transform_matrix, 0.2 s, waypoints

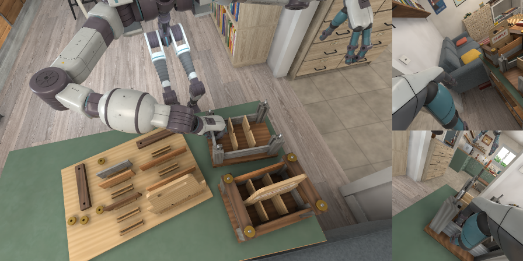R 726 -3 797, -1 3 -100, 7 100 3, 7, tips 26 42 154, 34 70 156, 8 68 153. L 679 498 1046, 0 1 -100, -100 -1 0, 119, tips 21 14 152, 30 -130 154, 6 -130 154. Camera 1088 -155 1523, -49 11 -86, 34 94 -7
right matrix: -0.998 0.068 -0.005 0.726 0.068 0.997 0.031 -0.003 0.007 0.031 -1.000 0.797; gripper: 0.007; thumb: 0.026 0.042 0.154; index: 0.034 0.070 0.156; middle: 0.008 0.068 0.153
left matrix: 0.006 -1.000 0.003 0.679 -1.000 -0.006 0.006 0.498 -0.006 -0.003 -1.000 1.046; gripper: 0.119; thumb: 0.021 0.014 0.152; index: 0.030 -0.130 0.154; middle: 0.006 -0.130 0.154

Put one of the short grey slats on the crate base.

right matrix: -0.998 0.068 -0.005 0.726 0.067 0.997 0.031 -0.002 0.007 0.031 -1.000 0.797; gripper: 0.011; thumb: 0.026 0.039 0.154; index: 0.034 0.073 0.156; middle: 0.008 0.071 0.153
